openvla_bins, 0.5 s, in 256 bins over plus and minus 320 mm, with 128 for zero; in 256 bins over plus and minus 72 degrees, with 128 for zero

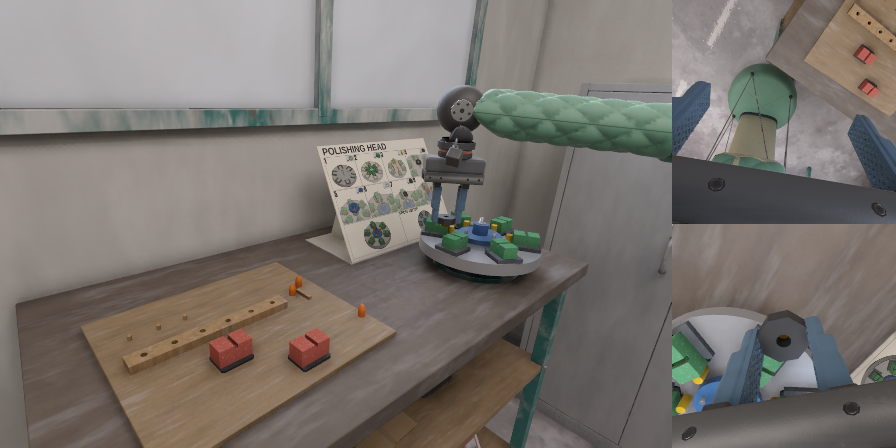R 224 -15 778, -4 94 32, -100 -6 7, 34. L -277 -216 189, -4 94 33, 46 -28 85, 110. Camera 401, 4 -94 -33

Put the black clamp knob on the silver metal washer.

167 110 162 129 97 117 50 128 128 128 128 128 128 255
